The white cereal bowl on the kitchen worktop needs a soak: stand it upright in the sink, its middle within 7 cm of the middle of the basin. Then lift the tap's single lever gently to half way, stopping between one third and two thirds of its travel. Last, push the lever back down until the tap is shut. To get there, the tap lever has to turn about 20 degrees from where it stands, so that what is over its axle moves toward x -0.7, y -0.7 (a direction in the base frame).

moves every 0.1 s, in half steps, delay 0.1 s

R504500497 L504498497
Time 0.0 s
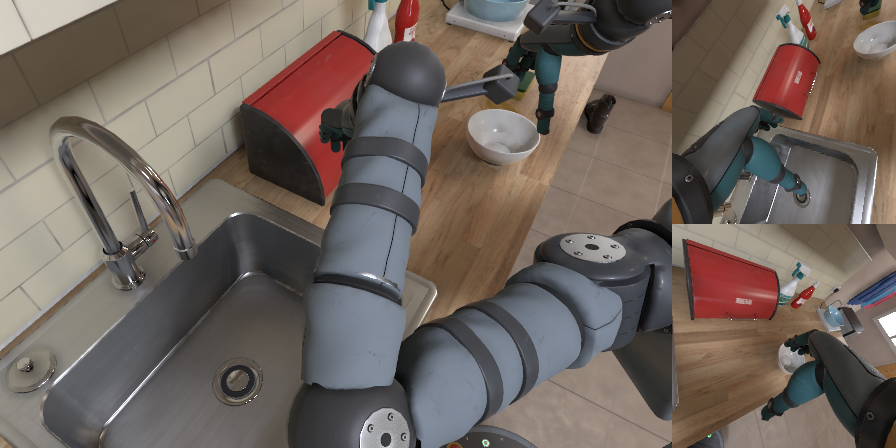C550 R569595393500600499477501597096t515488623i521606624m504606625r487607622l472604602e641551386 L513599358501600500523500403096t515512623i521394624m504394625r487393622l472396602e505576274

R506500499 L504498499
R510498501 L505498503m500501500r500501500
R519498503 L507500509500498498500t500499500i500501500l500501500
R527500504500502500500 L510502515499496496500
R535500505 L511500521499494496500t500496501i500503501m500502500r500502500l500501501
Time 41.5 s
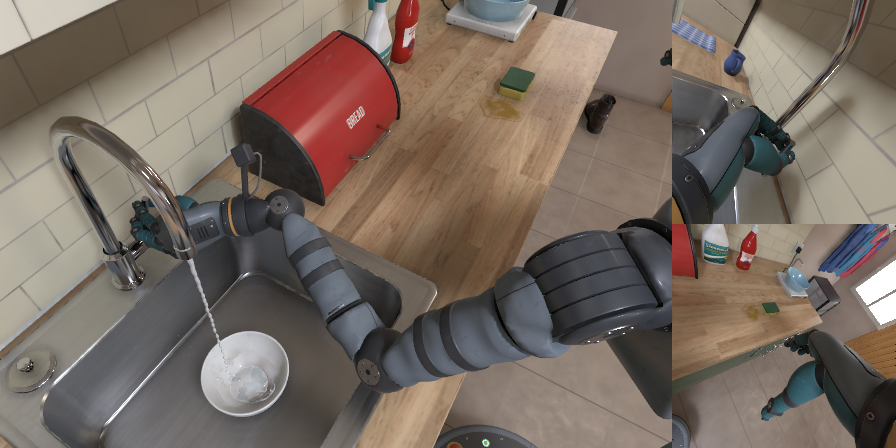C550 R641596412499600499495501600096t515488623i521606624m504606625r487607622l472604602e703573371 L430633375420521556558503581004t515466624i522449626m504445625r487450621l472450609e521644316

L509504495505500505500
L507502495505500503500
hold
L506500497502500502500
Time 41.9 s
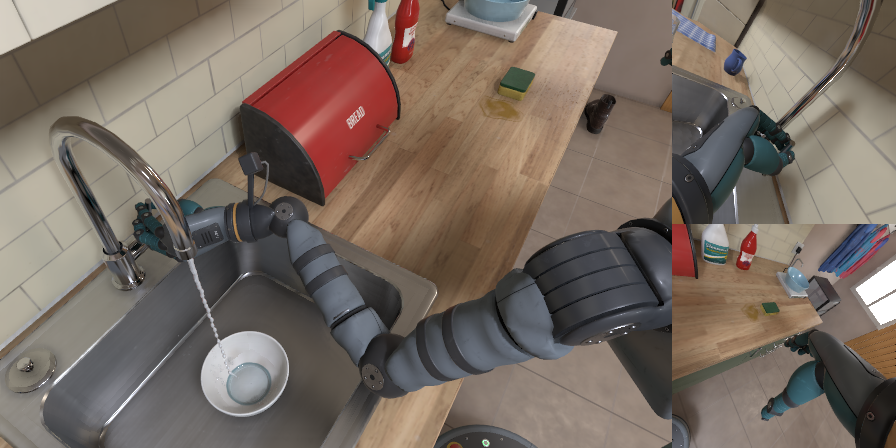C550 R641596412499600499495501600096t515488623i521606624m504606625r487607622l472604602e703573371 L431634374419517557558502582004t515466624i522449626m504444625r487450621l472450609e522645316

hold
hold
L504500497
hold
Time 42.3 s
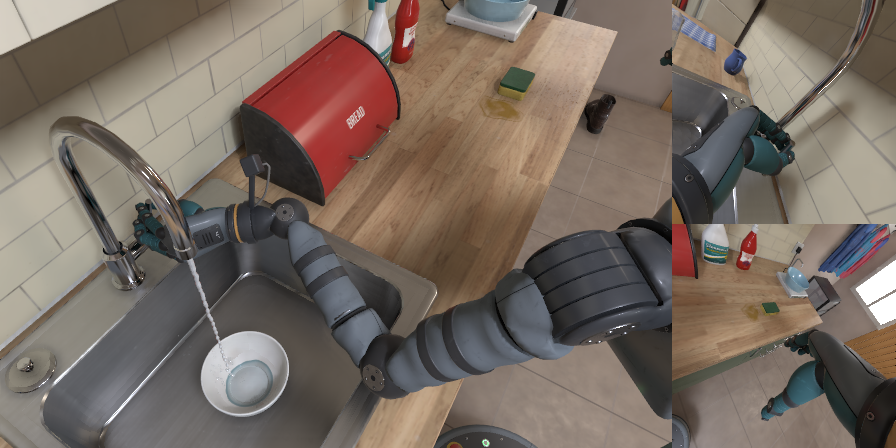C550 R641596412499600499495501600096t515488623i521606624m504606625r487607622l472604602e703573371 L431634374419516557558503582004t515466624i522449626m504444625r487450621l472450609e522645316

hold
hold
hold
hold
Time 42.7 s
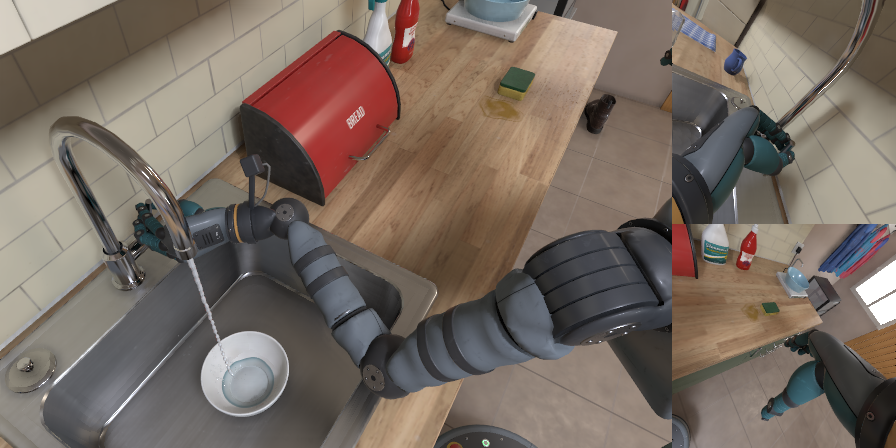C550 R641596412499600499495501600096t515488623i521606624m504606625r487607622l472604602e703573371 L431634374419516557558503582004t515466624i522449626m504444625r487450621l472450609e522645316

Lt500480492i498511495
hold
hold
hold
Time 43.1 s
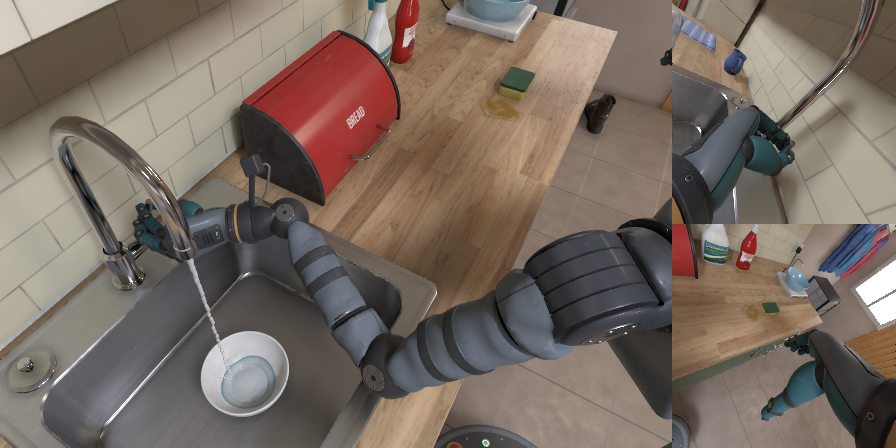C550 R641596412499600499495501600096t515488623i521606624m504606625r487607622l472604602e703573371 L432634374419516557558503582004t515466624i521449625m504444625r487450621l472450609e522645316

hold
hold
hold
hold
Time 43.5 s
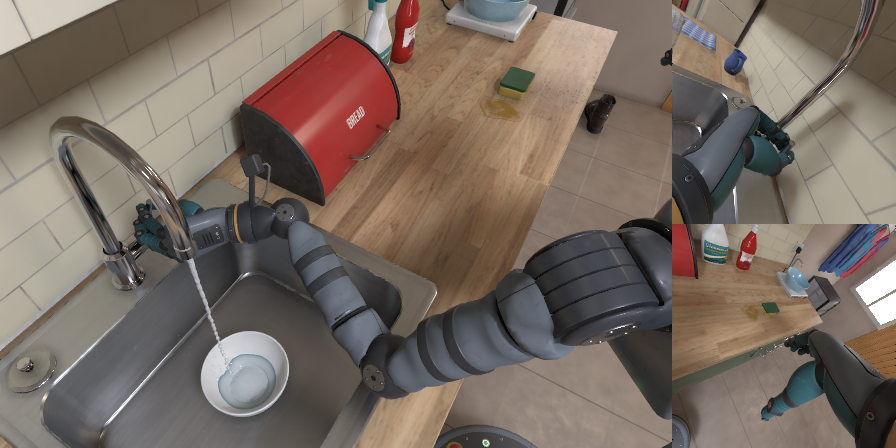C550 R641596412499600499495501600096t515488623i521606624m504606625r487607622l472604602e703573371 L432634374419516557558503582004t515466624i520449625m504444625r487450621l472450609e522645316

hold
hold
hold
hold
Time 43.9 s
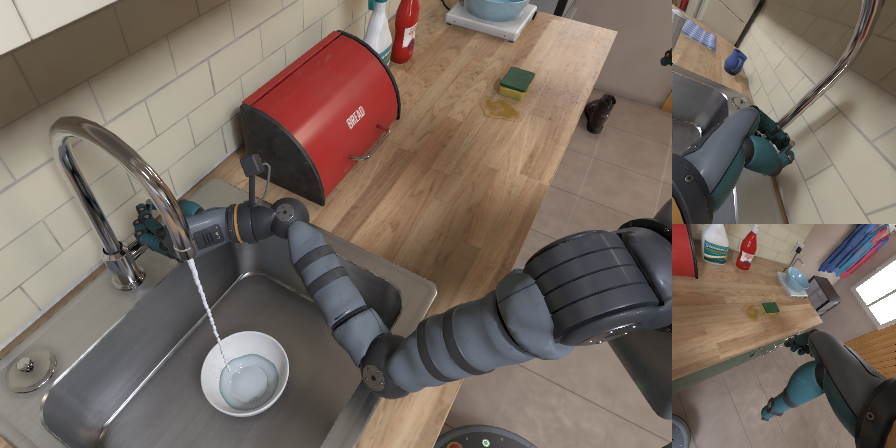C550 R641596412499600499495501600096t515488623i521606624m504606625r487607622l472604602e703573371 L432634374419516557558503582004t515466624i520449625m504444625r487450621l472450609e522645316

hold
hold
hold
hold
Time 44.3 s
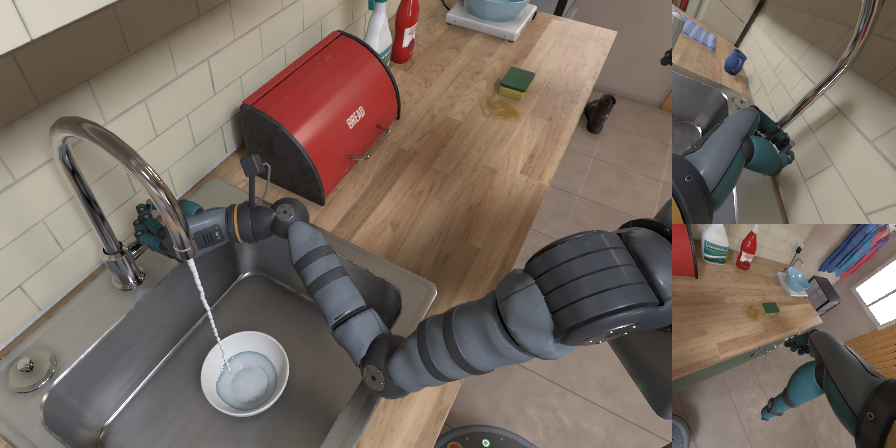C550 R641596412499600499495501600096t515488623i521606624m504606625r487607622l472604602e703573371 L432634374419516557558503582004t515466624i520449625m504444625r487450621l472450609e522645316

hold
hold
Lt499480492i499510496
hold
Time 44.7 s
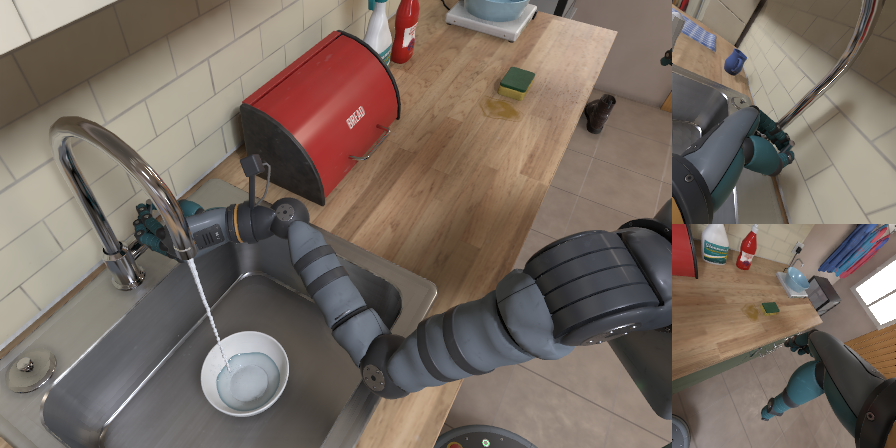C550 R641596412499600499495501600096t515488623i521606624m504606625r487607622l472604602e703573371 L432634374419516557558503582004t515466624i520449625m504444625r487450621l472450609e522645316

hold
hold
hold
hold
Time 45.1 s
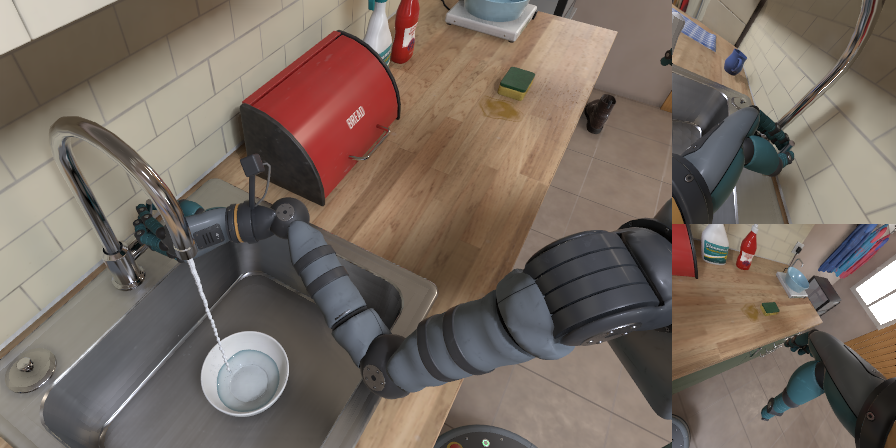C550 R641596412499600499495501600096t515488623i521606624m504606625r487607622l472604602e703573371 L432634374419516557558503582004t514466624i520449625m504444625r487449621l472450609e522645316

hold
hold
hold
hold
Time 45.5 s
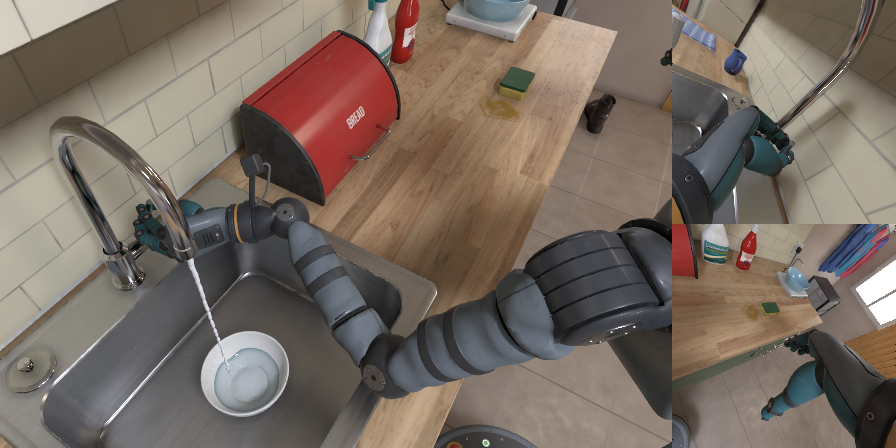C550 R641596412499600499495501600096t515488623i521606624m504606625r487607622l472604602e703573371 L432634374419516557558503582004t514466624i520449625m504444625r487449621l472450609e522645316

L502500498500500500500
L502500498500500498500
L500500500
L498498500497500496500
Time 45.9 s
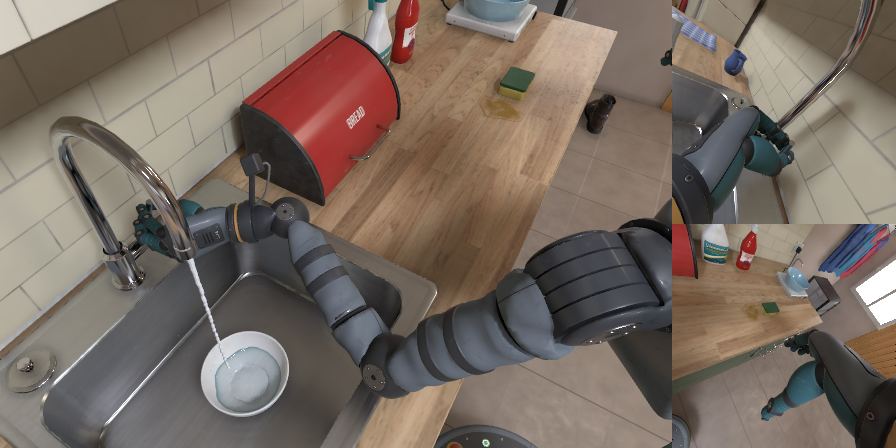C550 R641596412499600499495501600096t515488623i521606624m504606625r487607622l472604602e703573371 L432634374419517556558502582004t514466624i520449625m504444625r487449621l472450609e522645316

L496496501497500494500
L494496501497500494500
L494496503497500492500
L493496505495500493500
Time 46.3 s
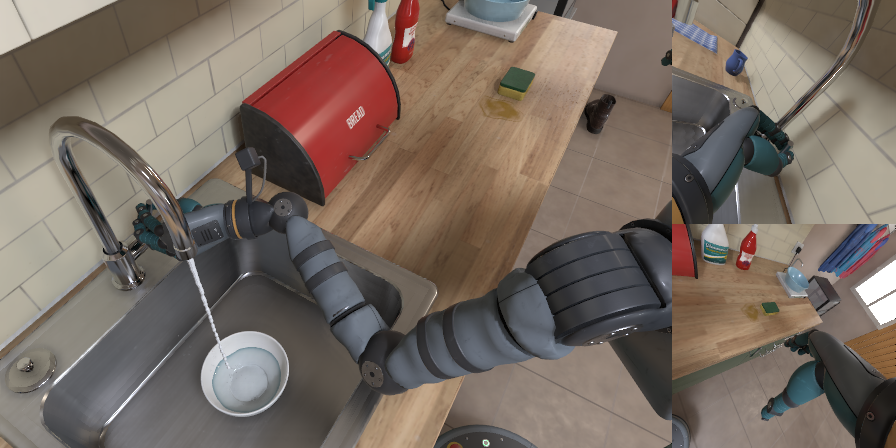C550 R641596412499600499495501600096t515488623i521606624m504606625r487607622l472604602e703573371 L431634374420523556557502582003t514466623i520450625m504444625r487449621l472450609e521644317

L491494505495502493500
L489494506495502491500
L489494506497500490500t501482494i501505498m501506497r502506497
L489492506497500490500m501506497r502507497l500501500
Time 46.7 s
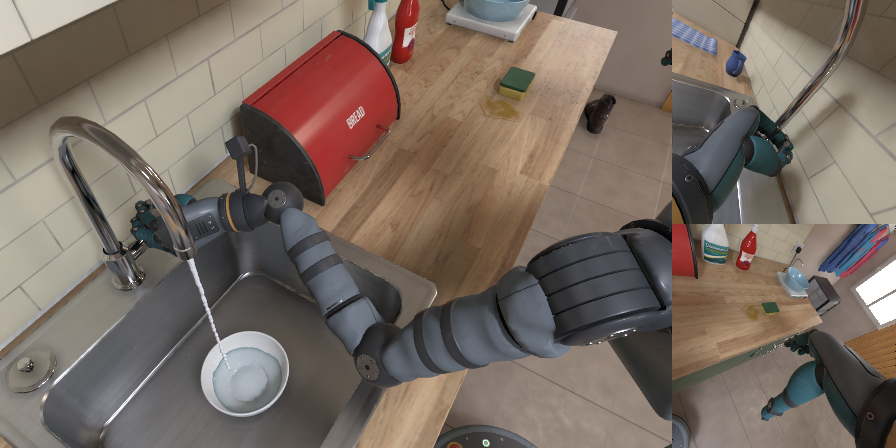C550 R641596412499600499495501600096t515488623i521606624m504606625r487607622l472604602e703573371 L430633375422531554558502582000t513464623i520453624m504445625r486448622l472450609e519642320

L489492506495500491500t501482494
L487492506495500491500r502507497
L489492506497502490500
L489494506497502490500t502482493
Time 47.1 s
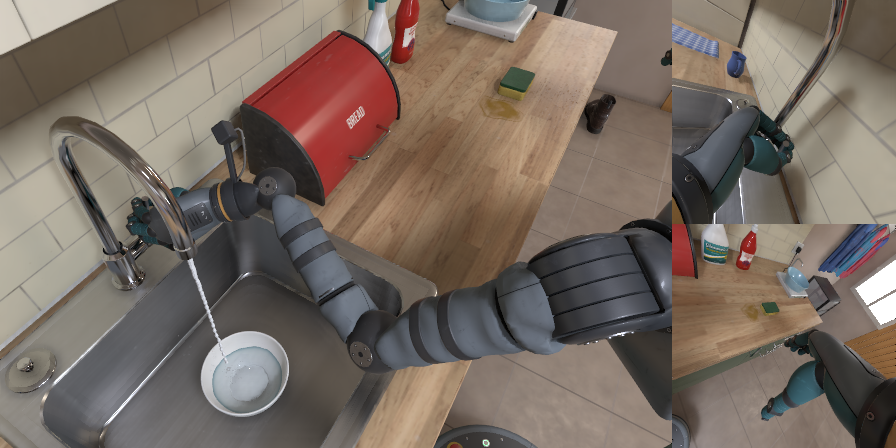C550 R641597413499600499495501600096t515488623i521606624m504606625r487607622l472604602e703573371 L428633376425540552558501582000t513463623i521453624m505446625r487447622l472451609e517639323

L489494506497500490500
L489494506497500492500
L488494504497500492500r501507497
L490494503497500492500
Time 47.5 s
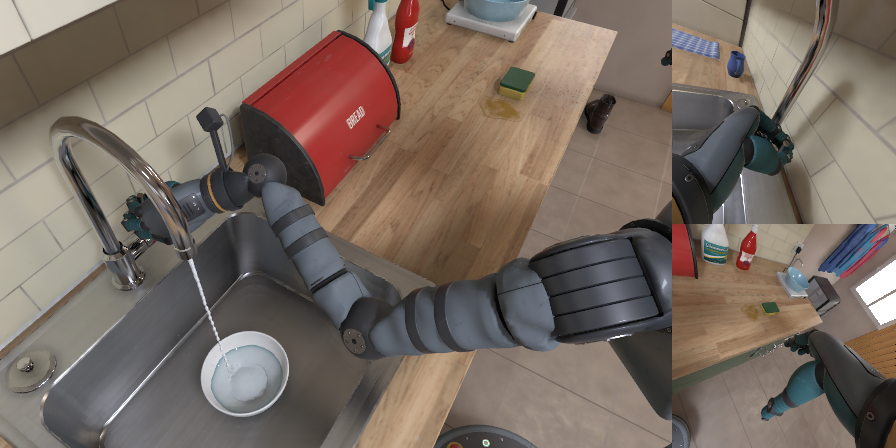C550 R641597412499600499495501600096t515488623i521606624m504606625r487607622l472604602e703573371 L427633377428548550558501582000t513463623i521453624m505446625r487447622l472451609e514636326

L490494503497500494500
L492494503499502496500e489486506
L492496503500502498500
L494496503500500498500t503482494
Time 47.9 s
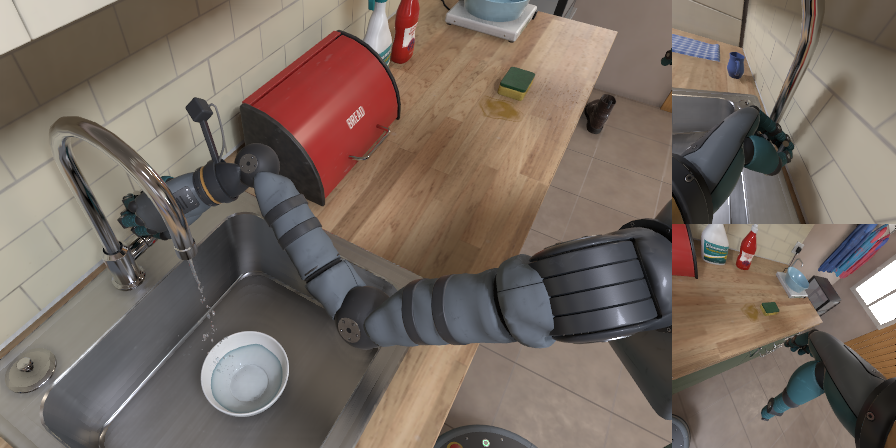C550 R641596413499600499495501600096t515488623i521606624m504606625r487607622l472604602e703573371 L425633378431553549558500581000t513463623i521453624m505446625r487447621l472451609e513634327

hold
L494496501
Lt503482493i499504499m500506497
Lr502507497
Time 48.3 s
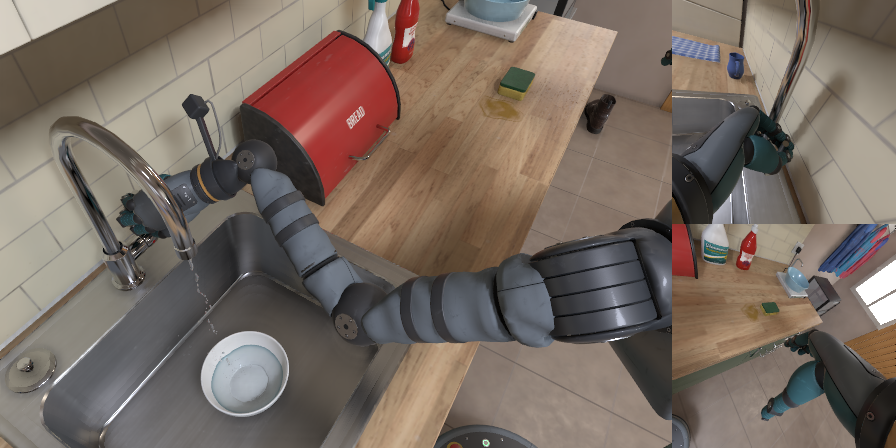C550 R641596412499600499495501600096t515488623i521606624m504606625r487607622l472604602e703573371 L425633378432555548558501582000t514463623i521453624m505446624r487448621l472451609e512633328

hold
Li499507497m500506498
Lr501506497
Lm500505498
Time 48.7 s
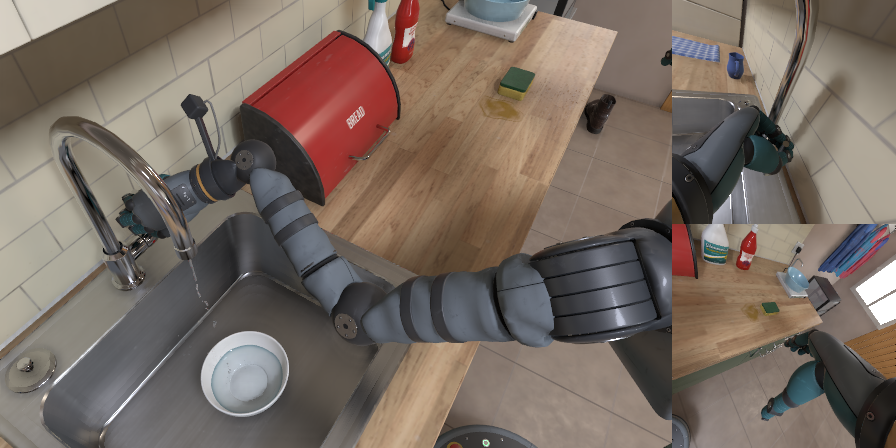C550 R641596412499600499495501600096t515488623i521606624m504606625r487607622l472604602e703573371 L425633378432555548558501582000t514463623i521453625m504447625r488448621l472451609e512633328

Li500505498
hold
hold
Lr501506497
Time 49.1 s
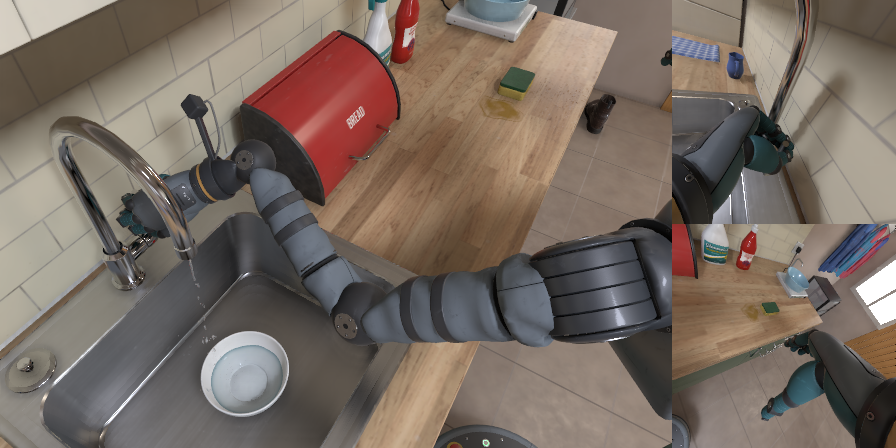C550 R641597412499600499495501600096t515488623i521606624m504606625r487607622l472604602e703573371 L425633378432555548558501582000t514462623i521453625m504447625r488447621l472451609e512633328

hold
hold
Lt503482493r501505498
hold
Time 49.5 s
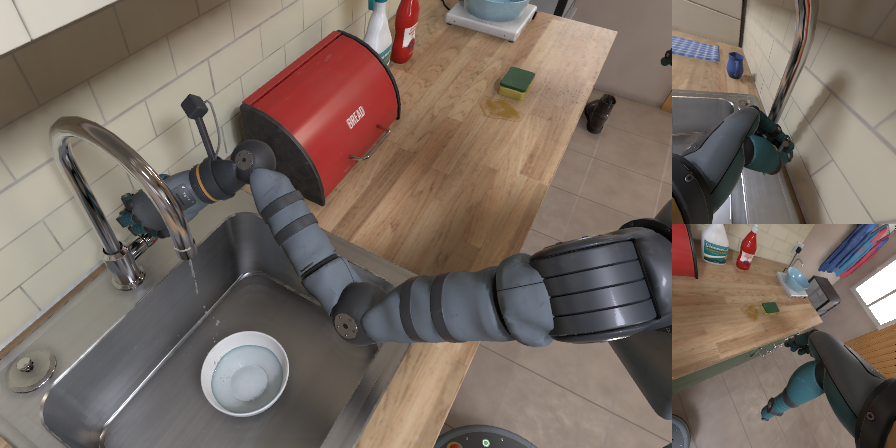C550 R641596412499600499495501600096t515488623i521606624m504606625r487607622l472604602e703573371 L425633378432555548558501582000t514462623i521453625m504447625r488447621l472451609e512633328

hold
Lt503481493m500506497
hold
hold
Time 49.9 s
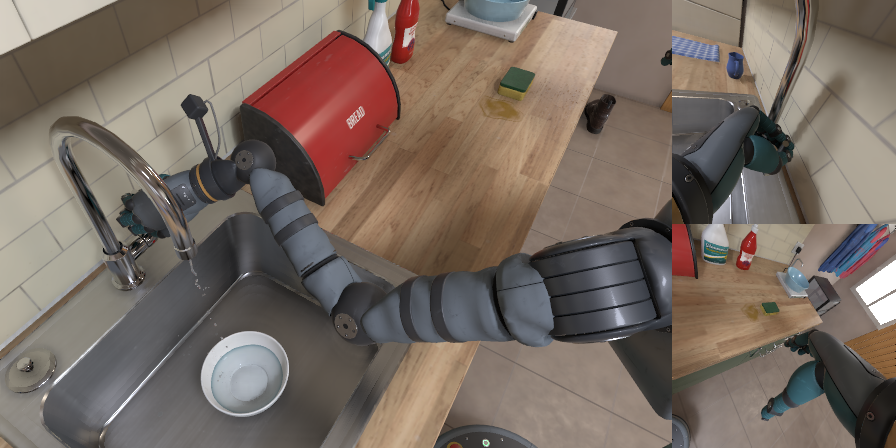C550 R641596412499600499495501600096t515488623i521606624m504606625r487607622l472604602e703573371 L425633378432555548558501582000t514462623i521453625m504447625r488447621l472451609e512633328

hold
hold
hold
hold
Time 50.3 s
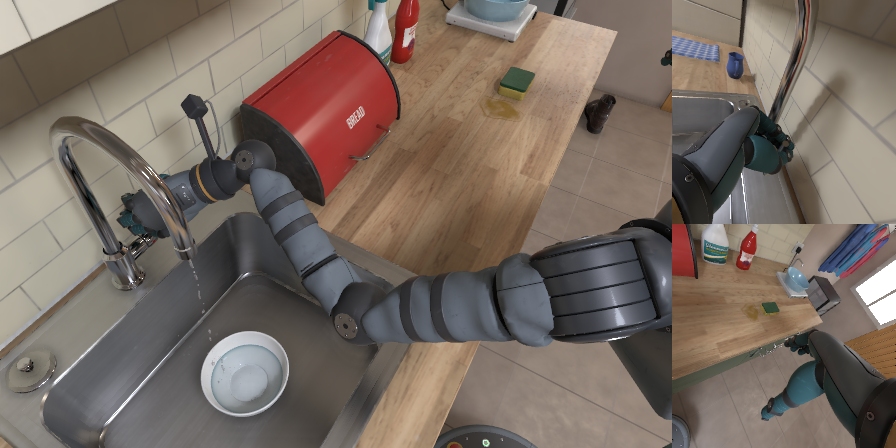C550 R641596412499600499495501600096t515488623i521606624m504606625r487607622l472604602e703573371 L425633378432555548558501581000t514462623i521453625m504447625r488447621l472451609e512633328

hold
hold
hold
hold
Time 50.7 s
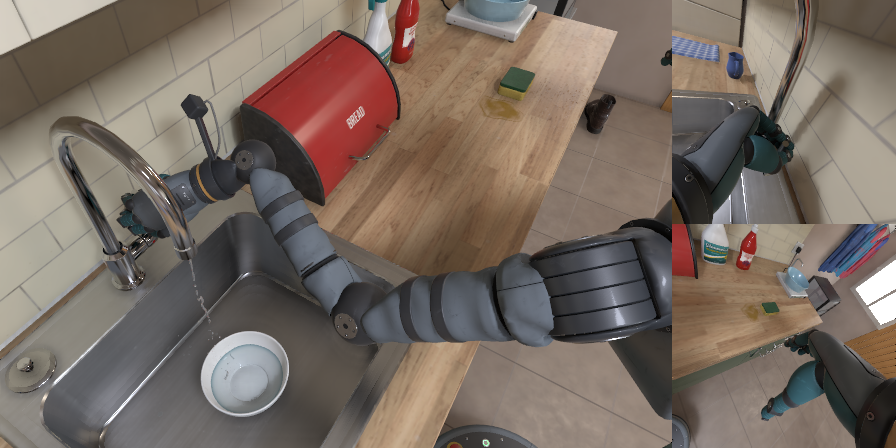C550 R641596412499600499495501600096t515488623i521606624m504606625r487607622l472604602e703573371 L425633378432555548558501582000t514462623i521453625m504447625r488447621l472451609e512633328

hold
hold
hold
Lt504481493
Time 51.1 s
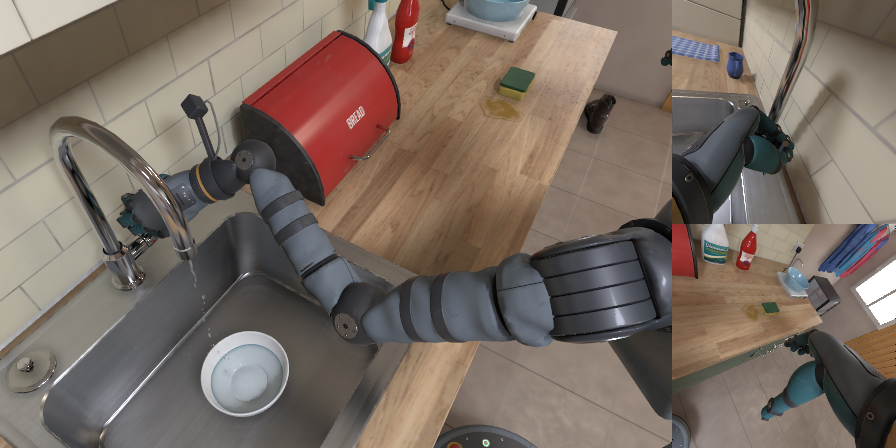C550 R641596412499600499495501600096t515488623i521606624m504606625r487607622l472604602e703573371 L425633378432555548558501581000t514462623i521453625m504447625r488447621l472451609e512633328

hold
hold
hold
hold
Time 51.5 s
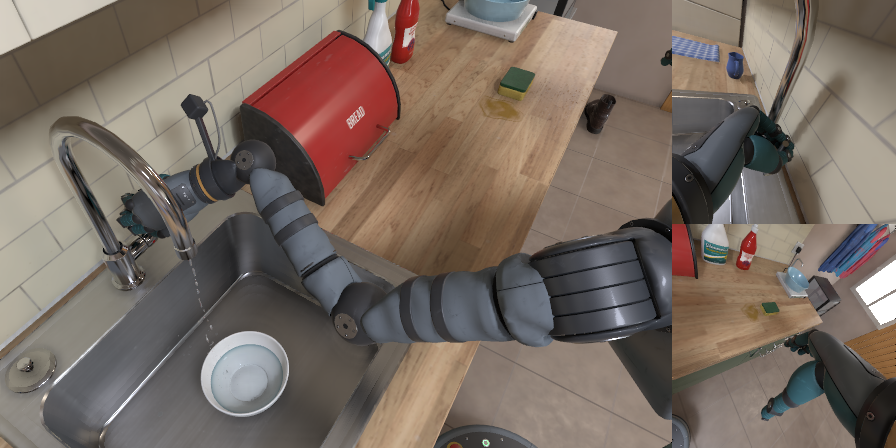C550 R641596412499600499495501600096t515488623i521606624m504606625r487607622l472604602e703573371 L425633378432555548558501581000t515462623i521453625m504447625r488447621l472451609e512633328

hold
hold
hold
hold
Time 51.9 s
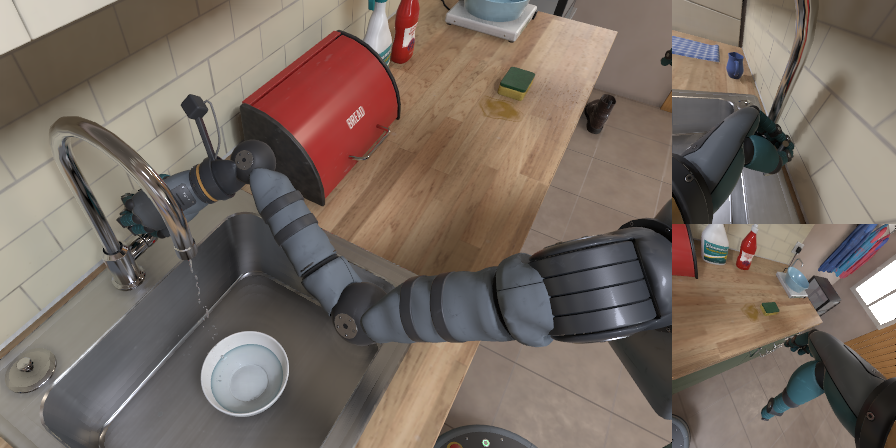C550 R641596412499600499495501600096t515488623i521606624m504606625r487607622l472604602e703573371 L425633378432555548558501581000t515462623i521452625m504447625r488447621l472451609e512633328

hold
hold
hold
hold
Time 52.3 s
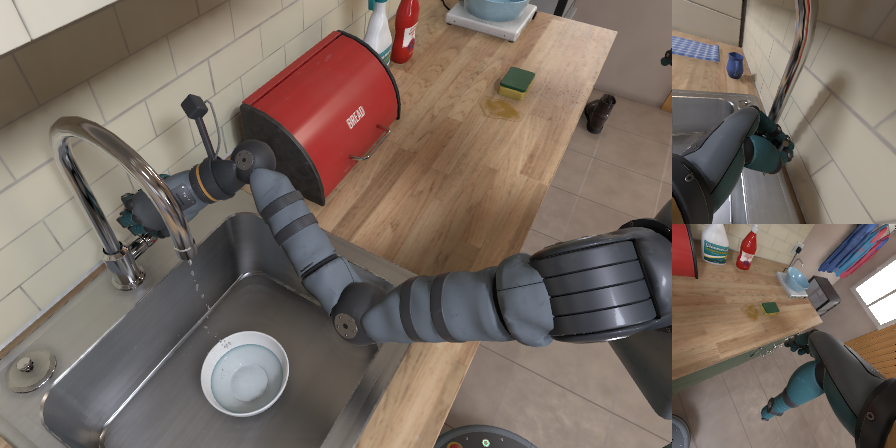C550 R641596412499600499495501600096t515488623i521606624m504606625r487607622l472604602e703573371 L425633378432555548558501581000t515462623i521452625m504447625r488447621l472451609e512633328

hold
L496494501m501507497
L494494501i499505498
L494496503
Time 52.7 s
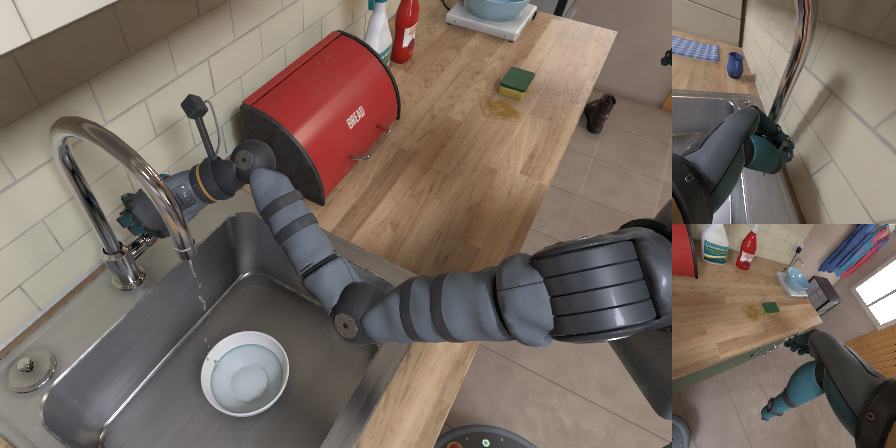C550 R641596412499600499495501600096t515488623i521606624m504606625r487607622l472604602e703573371 L425633378432555548558501582000t515462623i521453625m504447625r488447621l472451609e512633328

L492496503t503481492r501504498
L492496503
L492496503m500506497
Lr500504499
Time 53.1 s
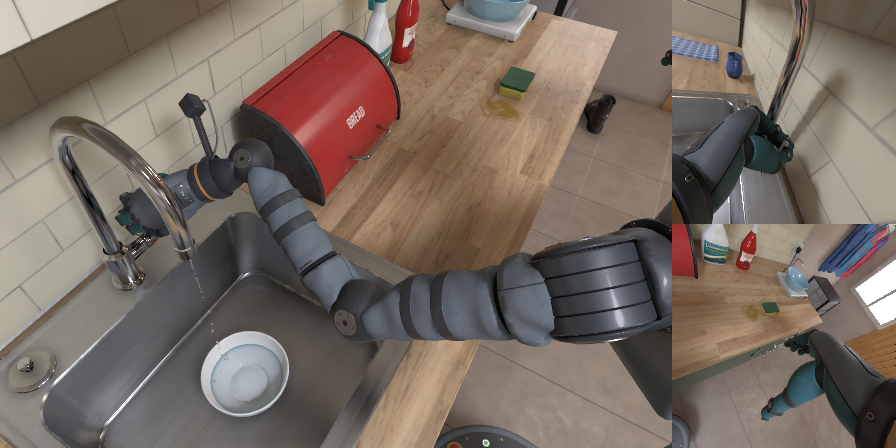C550 R641596412499600499495501600096t515488623i521606624m504606625r487607622l472604602e703573371 L424633379432555548558501582000t515461623i521452625m504448625r488446620l472451609e512632329

L492496503
L492496503
L492496501m501505497
L494496501i499507497r501507497
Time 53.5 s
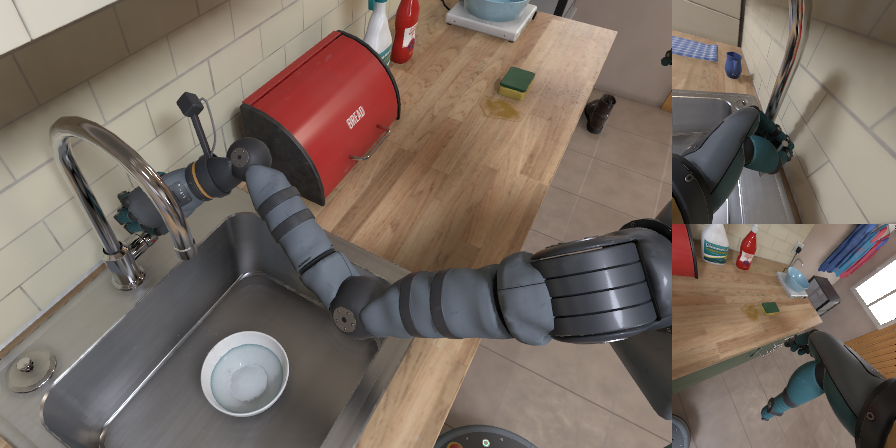C550 R641597413499600499495501600096t515488623i521606624m504606625r487607622l472604602e703573371 L423633380432555548558501581000t514460622i521452625m504450624r487445621l472451609e512632330

L496496501t503484494i499511495m500501500r501502499
L498496498502500500500m500501500
L498496498
hold
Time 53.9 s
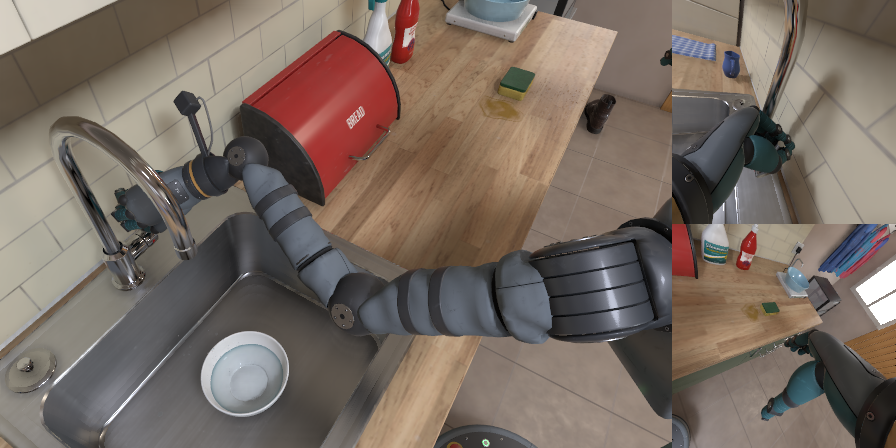C550 R641597413499600499495501600096t515488623i521606624m504606625r487607622l472604602e703573371 L422633381432554549558500581000t514459622i523453624m504451623r488444621l472451609e511631331

Lt503485494
Lt503485494r500501500
hold
Lt503489496i497506498m500499500r500499500l500497500
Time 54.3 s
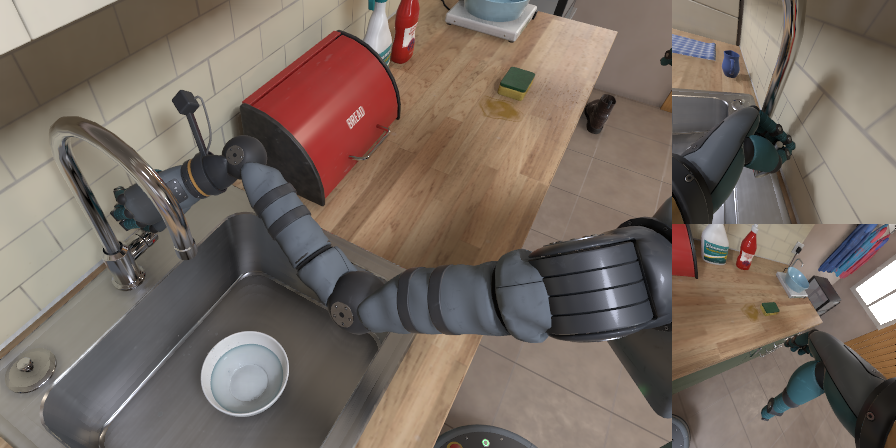C550 R641596413499600499495501600096t515488623i521606624m504606625r487607622l472604602e703573371 L421632381432554549558500581000t514458622i524454624m504451623r488445621l472451609e511631331

Lt502502500i498495501m500492501r500493500l499489501
Lt501513502i498484501m500484502r500487501l499483500
Lt501516502i499481501m500487501r500488500l500485500
Lt500514502m500489501l501492499
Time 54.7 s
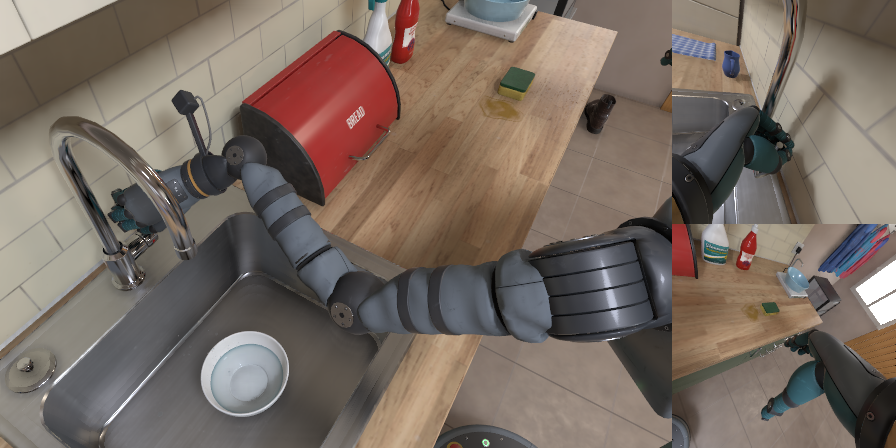C550 R641596412499600499495501600096t515488623i521606624m504606625r487607622l472604602e703573371 L421632380431554549558500582008t515465623i522444625m504441625r488435622l471438610e511631331

Lt500507501i499492500m500490501r500498500l501494499
Lt500502500m500491501
Lm500492501
L499498492m500492501
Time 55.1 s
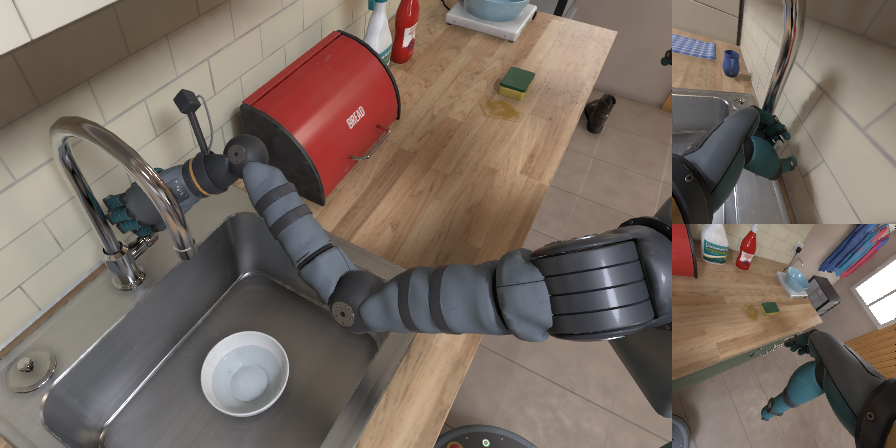C550 R641597413499600499495501600096t515488623i521606624m504606625r487607622l472604602e703573371 L422632381431554549558500582027t515475625i521432626m504434625r488431622l472430609e511631331

hold
Lm500493501
hold
hold
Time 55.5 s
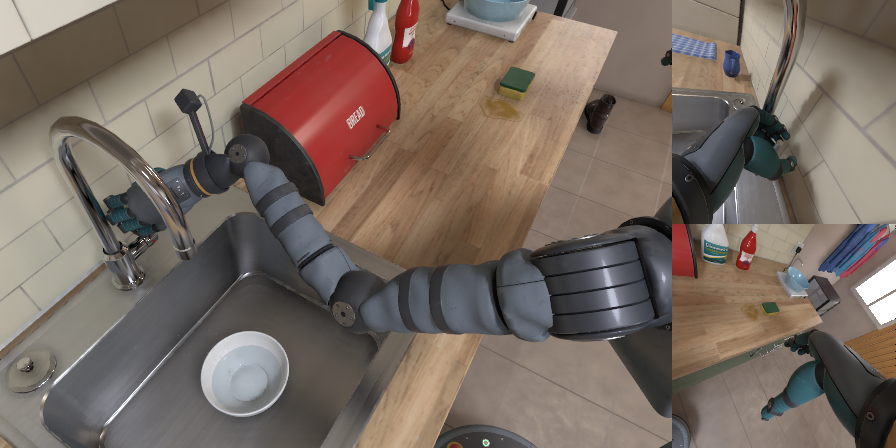C550 R641597413499600499495501600096t515488623i521606624m504606625r487607622l472604602e703573371 L422632381431554549558500582028t515475624i521432626m504432625r488431622l472429609e512631331

L501498494m500494500
L505498495
L509500493
L511500490
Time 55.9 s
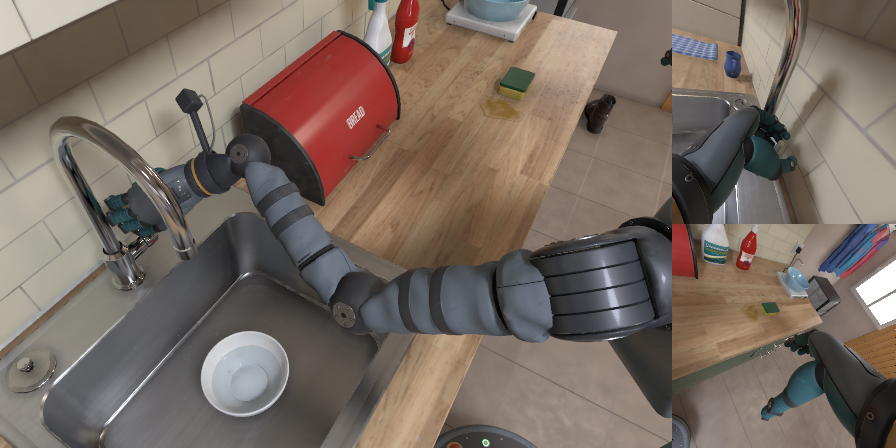C550 R641596412499600499494501600096t515488623i521606624m504606625r487607622l472604602e703573371 L423632380431554548557500582030t515475624i521432626m504428625r488431622l472429609e512632330

L514498488m500499500
L518498483
L522496481m500504500
L528496482
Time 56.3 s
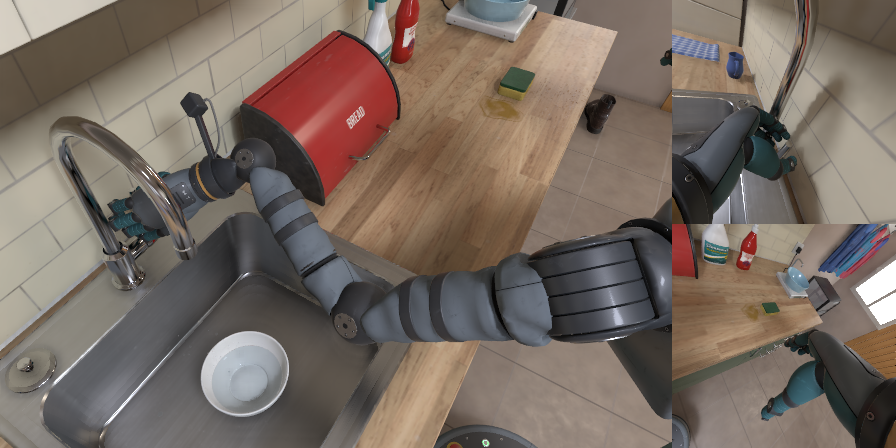C550 R641596412499600499495501600096t515488623i521606624m504606625r487607622l472604602e703573371 L426632377431554549558500582030t515475624i521432626m504427625r488431622l472429609e513635327

L533494479
L537492475t500501500i500499500r500499500l500498500
L540488472e509516475
L543488476t500502500i500498500m500499500r500498500l500498500e507514479
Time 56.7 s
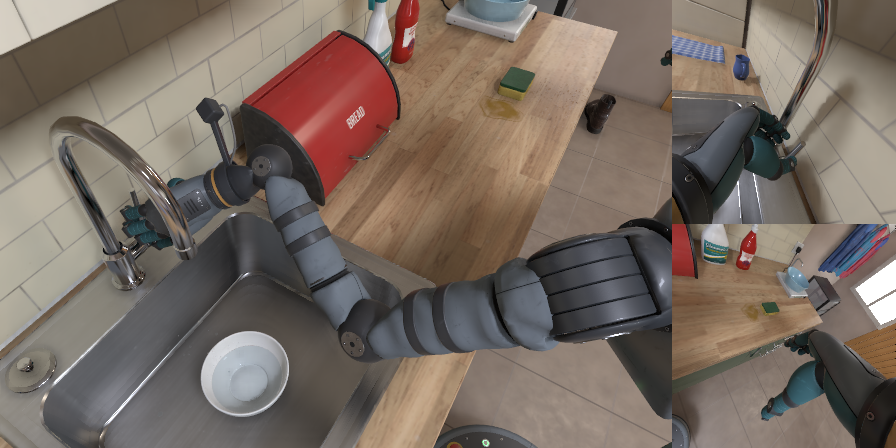C550 R641596412499600499495501600096t515488623i521606624m504606625r487607622l472604602e703573371 L433630373432554549558500581029t515475624i521431626m504430625r488431622l472428609e516639322

L543488488e509512491
L542488500t500502500i500498500m500498500r500498500l500498500
L543488506500502500500t500502500i500498500m500498500r500498500
L543488506500504498500t500502500i500498500m500498500r500498500l500498500
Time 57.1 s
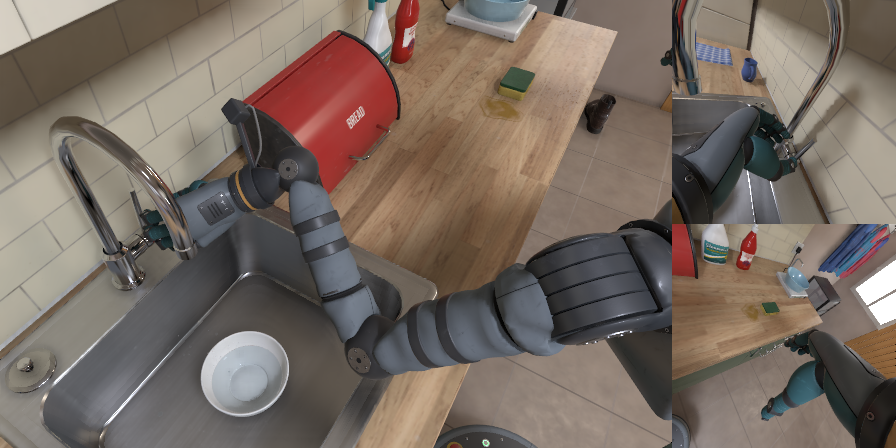C550 R641596412499600499495501600096t515488623i521606624m504606625r487607622l472604602e703573371 L442628371432554549558500581033t515477624i521429626m504429625r488428622l472426609e518641320

L543488506500506498500t500503500i500497500m500497500r500497500l500497500
L541488506502508498500m500498500
L543488506502510498500t500504500i500496500m500496500r500496500l500496500
L546490508500510498500t500502500i500498500m500498500r500498500l500498500e506504497
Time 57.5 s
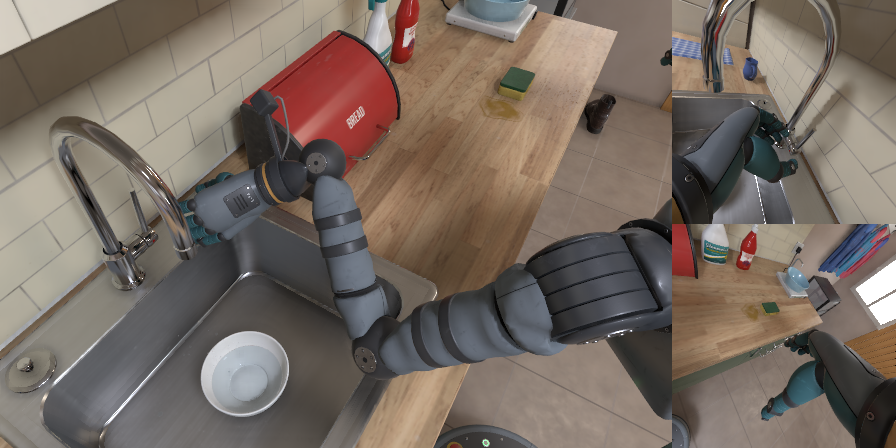C550 R641596412499600499495501600096t515488623i521606624m504606625r487607622l472604602e703573371 L452625373435555553562498578039t515480624i521426626m504426625r488425622l472423609e520643321

L544490508500510498500t500505500i500495500m500495500r500495500l501496500e504502497
L541488506502512498500t500502500i500498500m500498500r500498500l501498500e504502501
L539490507501512496500t500505500i500495500m500495500r500495500l501496500
L535492505499510496500t500502500i500498500m500499500r500499500l500498500
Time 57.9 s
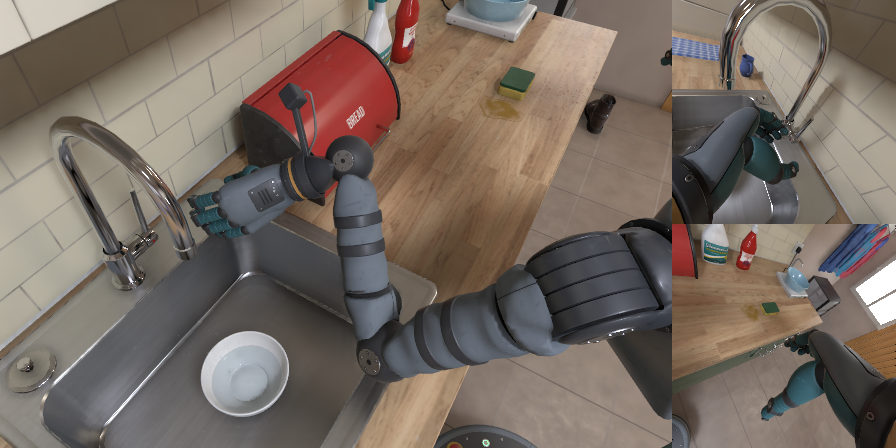C550 R641597412499600499495501600096t515488623i521606624m504606625r487607622l472604602e703573371 L461623375441556558568497573047t515484624i521422626m504422625r488421622l473419609e521644320

L529492504500510498500t500505500i500496500m500496500r500496500l500497500
L523492503502508498500t500502500i500499500m500498500r500498500
L518494501502506498500t500504500i500497500m500497500r500496500l500496500
L514496502500506498500r500498500l500498500
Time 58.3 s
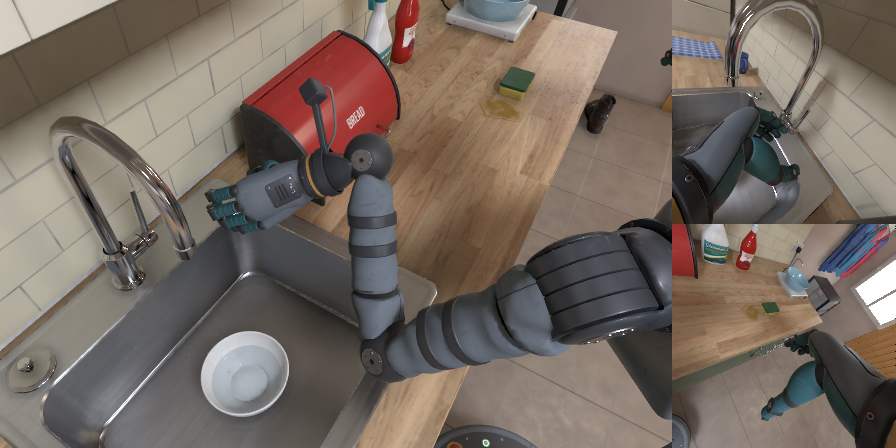C550 R641596412499600499495501600096t515488623i521606624m504606625r487607622l472604602e703573371 L467622377446557562573495568055t515488624i521418626m504418625r488417622l473416609e522645321

L510496501500504500500i500498500m500498500r500498500l500498500
L506496499
hold
hold
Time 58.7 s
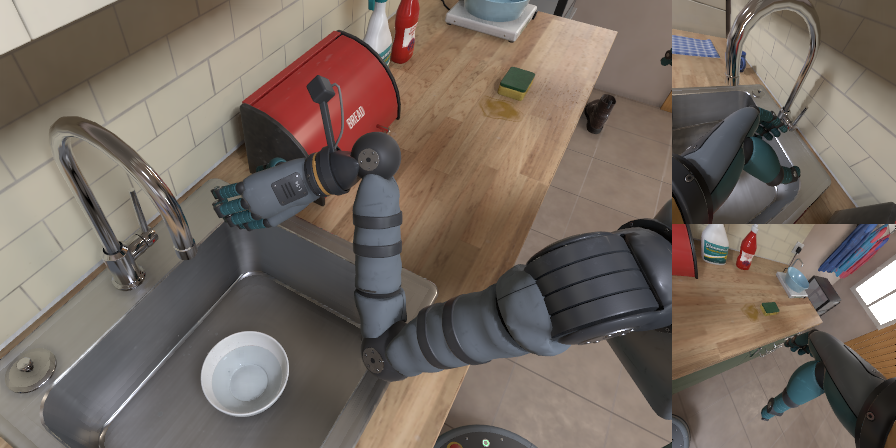C550 R641596413499600499495501600096t515488623i521606624m504606625r487607622l472604602e703573371 L469621377447557563574495567059t514490624i521416626m504416625r488415622l473413609e522645321

hold
hold
L500500498500502500500
L499500496
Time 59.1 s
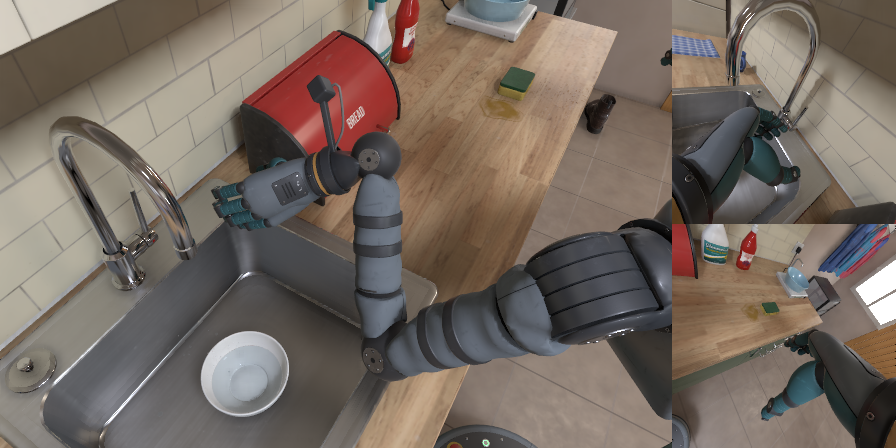C550 R641596413499600499495501600096t515488623i521606624m504606625r487607622l472604602e703573371 L469621377447557563574495567059t514490624i521416626m504416625r488415622l473413609e522645321

hold
hold
hold
hold
